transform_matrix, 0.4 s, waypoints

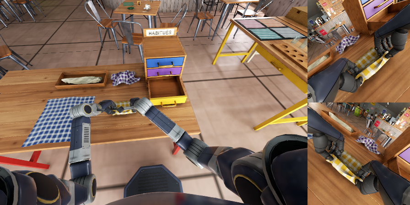R 502 86 31, -1 18 -98, 98 21 3, 0, tips 18 46 121, 22 60 125, 4 60 125, -13 55 121, -27 56 109. L 504 211 29, -1 -18 -98, -98 21 -3, 0, tips 17 -46 120, 21 -60 125, 4 -59 124, -13 -56 122, -28 -58 110. Base. Head -6 54. Camera 106 -6 662, 58 -6 -81, -10 -100 0
right matrix: -0.216 0.976 -0.005 0.502 0.961 0.213 0.179 0.086 0.175 0.033 -0.984 0.031; gripper: 0.000; thumb: 0.018 0.046 0.121; index: 0.022 0.060 0.125; middle: 0.004 0.060 0.125; ring: -0.013 0.055 0.121; little: -0.027 0.056 0.109
left matrix: -0.211 -0.978 -0.005 0.504 -0.962 0.208 -0.178 0.211 0.175 -0.033 -0.984 0.029; gripper: 0.000; thumb: 0.017 -0.046 0.120; index: 0.021 -0.060 0.125; middle: 0.004 -0.059 0.124; ring: -0.013 -0.056 0.122; little: -0.028 -0.058 0.110
base: 0.000 0.000 0.000
head: -0.098 0.949

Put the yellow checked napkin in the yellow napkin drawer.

right matrix: -0.216 0.976 -0.006 0.504 0.961 0.213 0.178 0.086 0.175 0.033 -0.984 0.042; gripper: 0.001; thumb: 0.018 0.060 0.114; index: 0.020 0.047 0.121; middle: 0.004 0.053 0.122; ring: -0.013 0.054 0.121
left matrix: -0.210 -0.978 -0.005 0.507 -0.962 0.207 -0.178 0.212 0.175 -0.032 -0.984 0.041; thumb: 0.017 -0.058 0.114; index: 0.020 -0.047 0.121; middle: 0.004 -0.053 0.123; ring: -0.013 -0.055 0.122
